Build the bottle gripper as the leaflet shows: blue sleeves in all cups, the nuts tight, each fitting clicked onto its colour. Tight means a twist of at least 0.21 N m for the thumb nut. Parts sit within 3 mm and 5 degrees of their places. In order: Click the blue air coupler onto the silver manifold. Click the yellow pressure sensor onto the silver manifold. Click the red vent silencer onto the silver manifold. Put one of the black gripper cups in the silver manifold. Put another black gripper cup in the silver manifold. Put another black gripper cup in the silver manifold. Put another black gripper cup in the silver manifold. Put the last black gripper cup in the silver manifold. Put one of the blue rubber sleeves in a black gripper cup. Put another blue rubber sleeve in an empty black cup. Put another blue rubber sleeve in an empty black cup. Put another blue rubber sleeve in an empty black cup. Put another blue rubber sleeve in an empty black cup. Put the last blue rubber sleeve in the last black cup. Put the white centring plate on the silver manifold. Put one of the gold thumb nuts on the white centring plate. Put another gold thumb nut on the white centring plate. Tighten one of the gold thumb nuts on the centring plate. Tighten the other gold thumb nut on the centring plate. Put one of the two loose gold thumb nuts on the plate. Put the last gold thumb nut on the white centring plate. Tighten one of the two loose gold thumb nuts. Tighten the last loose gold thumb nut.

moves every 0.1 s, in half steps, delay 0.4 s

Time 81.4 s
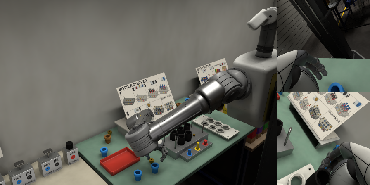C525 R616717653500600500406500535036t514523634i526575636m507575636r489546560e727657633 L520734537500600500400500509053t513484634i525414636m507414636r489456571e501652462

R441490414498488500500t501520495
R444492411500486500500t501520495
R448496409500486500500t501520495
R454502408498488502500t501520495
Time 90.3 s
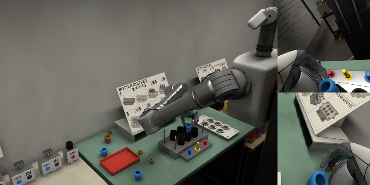C525 R590743683500600500400500509054t513516634i526586636m507586636r489544571e690662648 L574718594500600500402500518029t515473634i525428635m507428635r489455564e513669523

L499520496t498494499
L499514496t498494499i500502499
Lt498494499
Lt498494499
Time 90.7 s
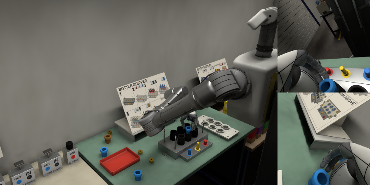C525 R590744683500600500400500509054t513516634i526586636m507586636r489544571e690662648 L574724594500600500402500518029t515473634i525428636m507428635r489455564e515671522

Lt498494499
Lt498493499
Lt498493499m500502500
Lt498492499
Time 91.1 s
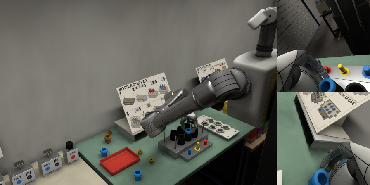C525 R590744683500600500400500509054t513516634i526586636m507586636r489544571e690662648 L574727593500600500402500518030t514474634i526427635m507428635r489455564e516672522

R499496496 Lt498492498
Lt498491498
Lt498491498
Lt499491498
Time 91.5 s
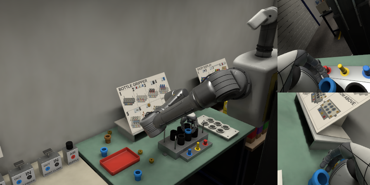C525 R590744683500600500400500509054t513516634i526586636m507586636r489544571e690662648 L574726594500600500402500518033t514476635i526427635m507427635r489455564e516672522

Lt499490498
Lt499490498
Rt501503500i500496500m500496500 Lt499495499i500502499m500502499
Rt501505500i500495500m500495500 Lt500499500i500501500m500501500
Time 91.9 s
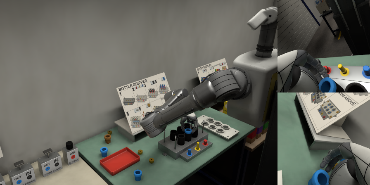C525 R590744683500600500400500509054t513516634i526586636m507586636r489544571e690662648 L574727593500600500402500518036t514477635i526425636m507425636r489455564e516672522

Ri500495500m500494500 L500498498500502500500t500501500i500499500m500499500
Rt501504500i500494500m500494500 L500498498500504500500
Rt501504500i500494500m500494500 L500500498502504500500t500501500i500499500m500499500
Ri500494500m500494500 Li500499500m500499500
Rt500499500i500494500m500499500 L499498496500502500500t499504500i500495500m500495500
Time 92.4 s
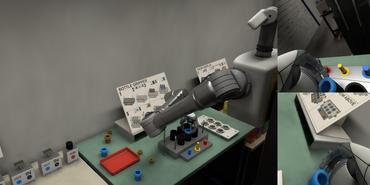C525 R590744683500600500400500509045t514520634i526582636m507581636r489544571e690662648 L574727594500600500402500518039t514479635i527424636m507424636r489455564e516672522

Rt500501500i499499500m500498499 L499498496500504500500t499506499i499492499m500491499r500501504
Rt500507499i499498499m500497498r500500499 L499486496500500500500i499492500r500501505
Rt501507499i499500499m500497499r500500497 L497466496500492500500t500502500r500501505
R499490496i500499500 L478452489500484500500r500501504
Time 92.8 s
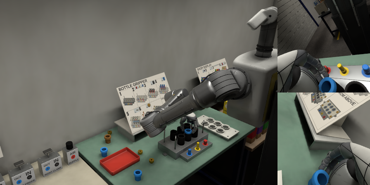C525 R590744683500600500400500509038t514521634i526575636m507576636r489544571e690662648 L574727594500600500402500520042t513480635i527422636m507422637r489455564e516671523

R499476496t500504500i500498500r500500497 L448450475500474500500t500499500
R497458492500502500500t500503500r500501497 L423460461500468500500
R496444486500504500500t500503500i500497500m500497500 L410472451500464500500r500500501
R492432473500504500500 L405484443500464500500
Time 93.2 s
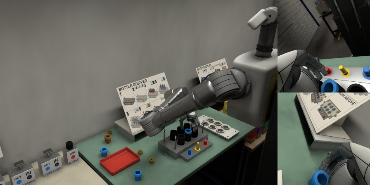C525 R590744683500600500400500509036t514523634i525575635m507575635r489544568e690662648 L572721593500600500401500515055t513485634i526414636m507414636r489456569e513669520

R485422452500504500500t500505499i500497499m500496499 L406492441500466500500e475484397
R478422435500506500500t500506499i500497499m500496499r500500499 L408500437500466500500
R474430421500506498500t500507499 L411506432498466500500
R471442411500504498500t500506499r500500499 L413510430498466500500
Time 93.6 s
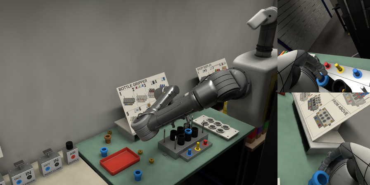C525 R589733680500600500401500511034t514524634i526574636m507574636r489545565e694659649 L554714584500600500401500490054t513484634i526414636m507414636r489456571e504664501

R468452406500504500500t500506499r500500499 L416514427500466500500
R467460402500504500500t499505499 L418516425500466500500
R465466398498504500500t499505499 L424518424500466500500
R465474398498504500500t499505499m500497499 L428522422500464500500
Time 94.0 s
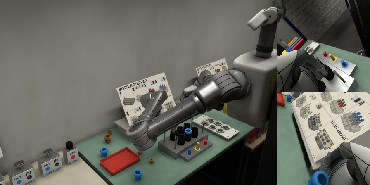C525 R584718664500600500401500515032t514525634i526573635m507573635r489545565e696660648 L534715570500600500406500465054t513484634i526414636m507414636r489456571e501660478

R467482398500504500500t499505499m500496499 L429526420500466502500
R467488398500504500500t499505499 L433530417498466502500
R466494396500506500500t499505499 L437532416498466500500
R467500398t499505499i500498500 L443534415500466500500
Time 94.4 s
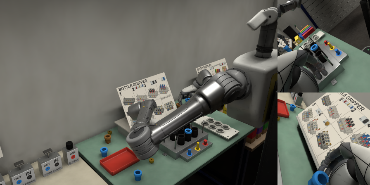C525 R576711643500600500402500519031t514525634i526573635m507573635r489545564e689668644 L517719554501600500419501441054t513484634i526414636m507414636r489456571e503652456

R469506399500504500500t499505499e438540461 L449536417500466502500
R473512411500506500500t499505499 L459536425500466502500
R480516430t498505499 L471532440500466502500
R487514455498502500500t498505499 L484522460498472502500
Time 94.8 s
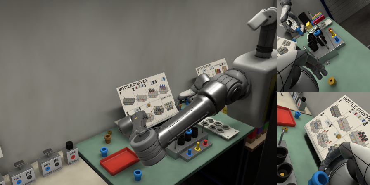C525 R569709621500600501403500522031t515526634i526572635m507572635r489545564e677678636 L503726536501600500437501423054t513484634i526414636m507414636r489456571e508645440

R497506482498502500500t498505499 L496508484
Rt498505499
Rt498505499 L502498502
Rt498505499 L502498500500500500500
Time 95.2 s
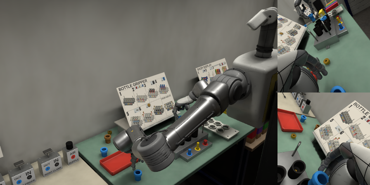C525 R563712605500600500403500526030t515526634i526572635m507572635r489545564e669685628 L495733522500600500457500410054t513484634i526414636m507414636r489456571e514642431

Rt498505499
R502498498t498505499
Rt498505499
Rt498505499
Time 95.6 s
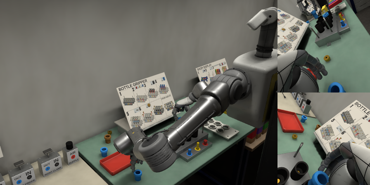C525 R563713605500600500403500526030t514526634i526572635m507572635r489545564e668685628 L495734522500600500458500409054t513484634i526414636m507414636r489456571e514642431

R505500503t498505499 L507496503
R507500503t498505499
Rt498505499
Rt498505499
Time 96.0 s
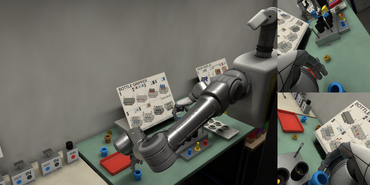C525 R563713605500600500403500526030t514526634i526572635m507572635r489545564e668685628 L495734522500600500458500409054t513484634i526414636m507414636r489456571e514642431

Rt497505499
Rt497505499
R504498497t497505499 L506498497 B501500500
R509498493t497505499 L509498493 B504500500
R512500488t497505499 L512498488 B507500500
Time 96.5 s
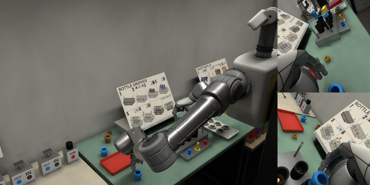C525 R564713605500600500403500526030t514526634i526572635m507572635r489545564e669685628 L495733522500600500458500409054t513484634i526414636m507414636r489456571e514642431

R514500488t497505499 L514498486 B510500500
R518500483t497505499 L518498483 B512500500
R521500481t497505499 L519498481 B514500500
R521498479t497505499 L521498479 B514500500
R521498479t497505499 L521498479 B514500500
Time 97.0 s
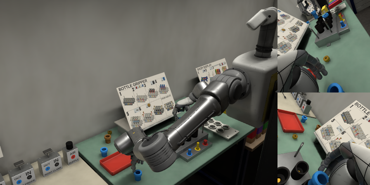C525 R564713605500600500403500526030t514526634i526572635m507572635r489545564e668686629 L496733522500600500458500409054t513484634i526414636m507414636r489456571e513641431

R521498479t497505499 L521498481 B513500500
R518498483t497505499 L520498483 B512500500
R514498486t497505499 L514498486 B510500500
R510498488t497505499 L511498490 B507500500
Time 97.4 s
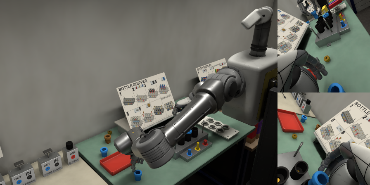C525 R564713605500600500403500526030t514526634i526572635m507572635r489545564e667688631 L495733522500600500458500409054t513484634i526414636m507414636r489456571e511638432

Rt497505499 L507498493 B504500500
R506498497t497505499
Rt497505499
Rt497505499
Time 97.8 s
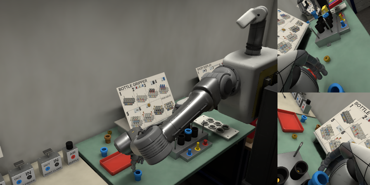C525 R564713605500600500403500526030t514526634i526572635m507572635r489545564e666689633 L495733523500600500458500409054t513484634i526414636m507414636r489456571e510636433

Rt497505499
R502500502t497505499
Rt497505499
Rt497505499
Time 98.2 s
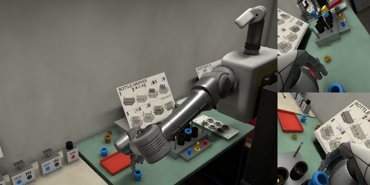C525 R564713605500600500403500526030t514526634i526572635m507572635r489545564e665689633 L495733522500600500458500409054t513484634i526414636m507414636r489456571e510635433

Rt497505499
Rt497505499
Rt497505499
R502504500t497505499 L504508499
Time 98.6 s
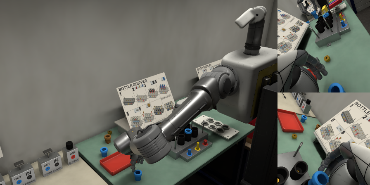C525 R564713605500600500403500526030t514526634i526572635m507572635r489545564e665689633 L495733523500600500458500409054t513484634i526414636m507414636r489456571e510635433

R504514499t497505499 L506524497
R504518497t497505499 L507534495
R504514497t497505499 L505538495
R504514499t497505499 L504532497
R502516500t497505499 L502522500
R502520500t497505499 L504512501
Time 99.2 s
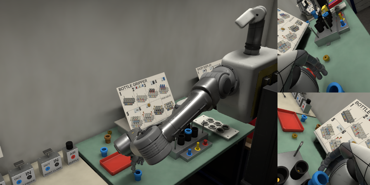C525 R564715605500600500403500526030t514525634i526572635m507572635r489545564e666690632 L496737522500600500458500409054t513484634i526414636m507414636r489456571e511639434

R504526499t497505499
R504530499t497505499
R502526500t497505499
R502522500t497505499
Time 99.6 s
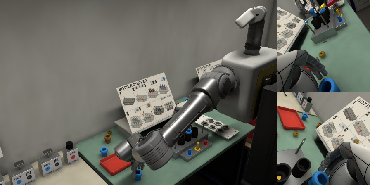C525 R564719605500600500403500526030t514525634i526572635m507572635r489545564e668691631 L496744522500600500458500409054t513484634i526414636m507414636r489456571e512644435

R504516499t497505499
R504510499t497505499 L502498500
Rt497505499
Rt497505499m499498500
